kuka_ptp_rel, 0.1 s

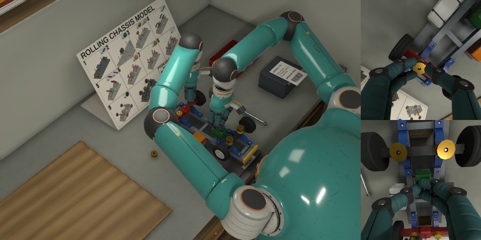R joints 119 54 -73 119 104 -90 -3, 391 -56 107, 0 0 -100, -8 100 0, 0, tips 0 -8 144, 12 4 143, -12 4 143. L joints 120 25 -70 67 -85 97 -159, 532 -68 117, 0 0 -100, -67 74 0, 11, tips 0 15 144, 12 -14 146, -12 -13 146. Torso joints 406. Base. Camera -258 808 1315, 46 -49 -74, -73 -68 -1

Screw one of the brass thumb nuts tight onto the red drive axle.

R: SET_thumb({thumb_x 0.0, thumb_y -1.1, thumb_z 0.1})
L: PTP_REL {A1 0.00, A2 0.01, A3 -0.01, A4 -0.01, A5 0.01, A6 -0.02, A7 -0.23}
L: GRIP(0.0)
L: SET_thumb({thumb_x 0.0, thumb_y 11.8, thumb_z 6.8})
L: SET_index({index_x 0.0, index_y -10.2, index_z 5.4})
L: SET_middle({middle_x 0.0, middle_y -8.3, middle_z 4.6})
